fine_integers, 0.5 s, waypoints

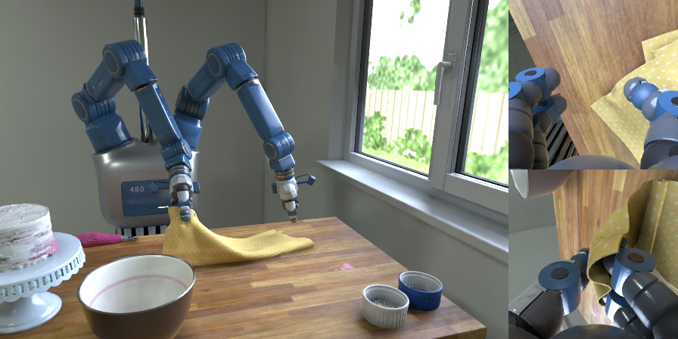R 551 95 134, 79 2 -61, -61 -1 -79, 0, tips 0 -5 117, 17 10 120, -17 9 120. L 439 437 80, -9 25 -96, 95 -26 -15, 55, tips 0 40 116, 15 -38 118, -15 -38 118. Camera 1453 34 469, -94 26 -23, 26 96 1
55147,9465,13437,-16875,16620,-8079,0,0,-524,11670,1656,974,12036,-1656,890,12002,43942,43706,7966,-23093,-17296,-1154,5503,0,3969,11588,1533,-3807,11751,-1548,-3782,11751

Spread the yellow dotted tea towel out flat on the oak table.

55138,9456,13446,-16874,16619,-8077,0,0,8,11342,1496,493,11834,-1478,470,11851,43794,43702,9981,-23091,-17293,-1148,5577,0,3990,11581,1517,-3895,11764,-1558,-3816,11743
